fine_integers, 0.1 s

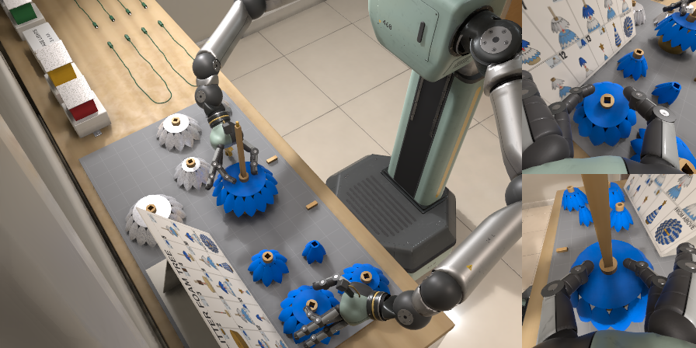R 632 -18 116, 11 86 -50, 99 -12 0, 44, tips 0 -32 145, 23 95 135, 0 29 146, -23 97 134. L 682 377 114, 48 -72 -50, -83 -56 1, 42, tips 0 31 145, 23 -103 129, 0 -29 146, -23 -101 131. Base. Camera 1007 752 1236, -30 -53 -80, -84 54 -5
63213,-1846,11558,-17000,-15029,-9764,4351,0,-3230,14482,2303,9547,13499,0,2891,14626,-2303,9671,13435,68246,37672,11390,21006,-11043,12068,4179,0,3069,14476,2303,-10283,12894,0,-2880,14644,-2303,-10108,13059,0,0,0

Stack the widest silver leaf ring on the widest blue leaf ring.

63180,-1926,11662,-16998,-15031,-9769,4384,0,-3183,14483,2303,10247,12999,0,2919,14630,-2303,10019,13058,68245,37659,11389,21011,-11045,12064,4183,0,3108,14474,2303,-10273,12885,0,-2889,14637,-2303,-10364,12809,-4,14,3
